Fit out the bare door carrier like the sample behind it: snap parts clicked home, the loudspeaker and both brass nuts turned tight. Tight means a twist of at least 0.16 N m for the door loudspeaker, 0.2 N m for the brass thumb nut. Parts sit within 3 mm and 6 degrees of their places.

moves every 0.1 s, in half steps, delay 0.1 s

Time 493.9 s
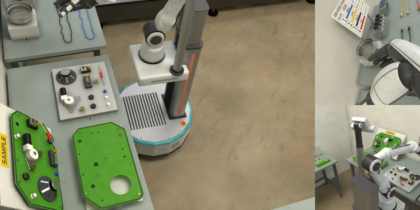C554 R394804618420539454465531588136t521485675i530648677m506649678r482650673l460647646e560765640

hold
B499503500
B497510500
B493519500
B489529500
B486537500
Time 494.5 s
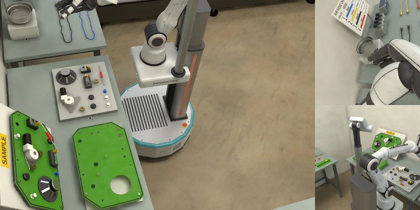C554 R398804612420539454465531588136t521485675i530648677m506649678r482650673l460647646e565765633

B484545500
B482552500
B479557501
B478560501
B477563500
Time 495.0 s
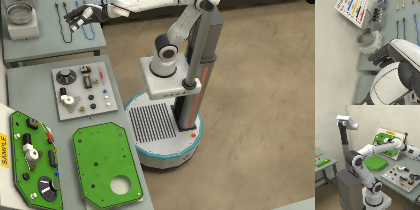C554 R417804586420539454465531588136t521485675i530648677m506649678r482650673l460647646e582765608

B477563500
B477562500
B478561500
B480556501
B482550501
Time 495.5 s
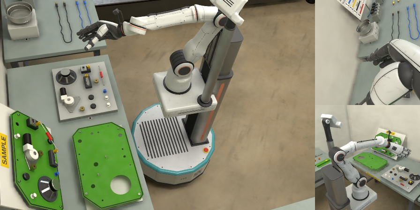C554 R436804559420539454465531588136t521485675i530648677m506649678r482650673l460647646e599765584

B485543500
B487537500
B490528500
B493519500
B496509500
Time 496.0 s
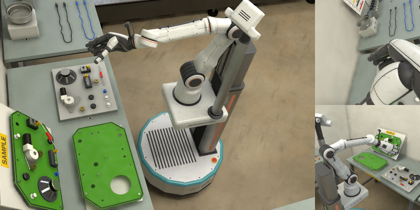C554 R449804541420539455465531588136t521485675i530648677m506649678r482650673l460647646e614765564

hold
hold
hold
hold
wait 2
E488496
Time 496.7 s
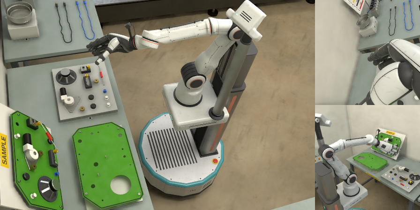C554 R449804541420539454465531588136t521485675i530648677m506649678r482650673l460647646e615765563

E461488
E431478
E412472
E416473
E440481
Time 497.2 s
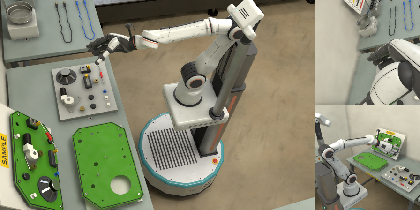C554 R449804541420539454465531588136t521485675i530648677m506649678r482650673l460647646e615765563

hold
hold
hold
hold
hold
hold
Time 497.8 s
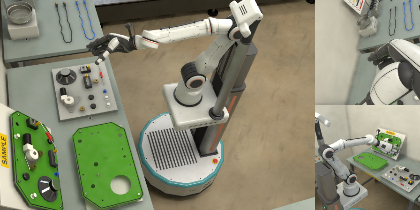C554 R449804541420539454465531588136t521485675i530648677m506649678r482650673l460647646e615765563

hold
Ri499500500m500495500
Ri496500500m500466495r500478502l501493503
Ri494500500m501428470r501439488l503462509
Ri493500499m502429443r503414448l509420487
Rm503458441r503438426l509420447
Rm502486467r502476446l505456436
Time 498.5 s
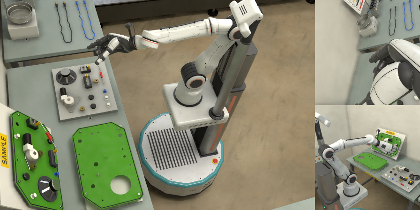C554 R449804541420539454465531588099t521484675i522644678m508566622r485559621l469562629e615765563

Rm501497489r501497479l501492461
Rm500498493l501501488
R500500502t500501500i499500500r500501494l501502493
R491510517502500498500t500507501i500494500
R482526534507500495500t500512501i500490500r500501496
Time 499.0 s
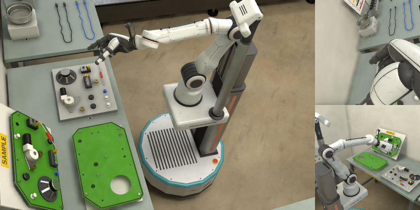C554 R449804541420540454465531588095t522485675i521642678m508562606r486556596l470555586e615765563

R473540550514500490500t500515501i501489500
R467550563518502489500t500513500i500490499
R464554567520502487500t500506500i500496500
R466558567521502485500t500505500i500497500
R469562564523502484500t500506500i500494500m500500499r500500499
